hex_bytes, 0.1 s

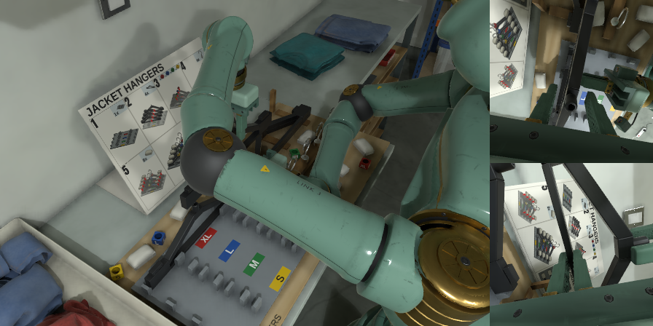R -26 645 684, -84 0 54, 0 -100 0, 8. L -34 561 689, 0 100 0, 84 0 -54, 42. Base. Camera 807, 0 69 72, 100 1 0

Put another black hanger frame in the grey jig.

800800800800800800FFF8048018118008008009D7800800800
